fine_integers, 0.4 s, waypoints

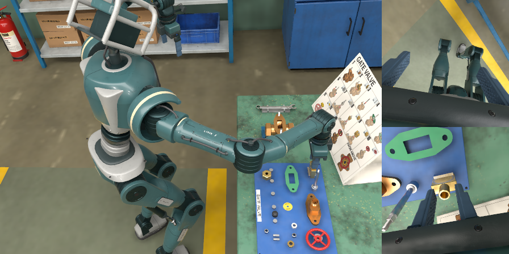R 491 -504 73, 0 0 -100, 59 81 0, 32. L 314 161 287, 0 0 -100, 0 -100 0, 110. Base. Camera -250 -1054 1196, 31 62 -72, 84 -53 -9
49137,-50354,7253,-9780,-29852,-61,3157,31357,16066,28664,-31407,-25,-19,11000,0,0,0

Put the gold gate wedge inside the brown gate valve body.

49152,-50346,7234,-9757,-29862,-45,0,31361,16071,28661,-31407,-27,-17,11000,-18,-12,-2
